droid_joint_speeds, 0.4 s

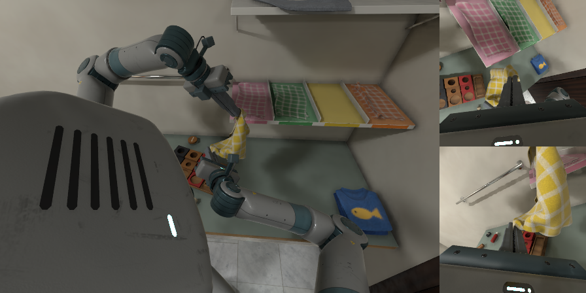R joints 59 4 -82 133 2 -82 98, 458 232 307, 61 74 -30, 51 -65 -57, 2. L joints 103 53 -68 131 92 -84 91, 530 174 462, 48 -33 -82, 7 -91 41, 2. Torso joints 721. Base. Camera 83 -110 834, 56 44 -71, 59 -80 -3

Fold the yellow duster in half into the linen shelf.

[0.09, 0.07, 0.35, 0.14, 0.60, -0.05, 0.18, 0.98, -0.08, -0.17, -0.04, 0.02, -0.27, 0.11, -0.08, 0.99, -0.001, 0.000, 0.000, 0.000]
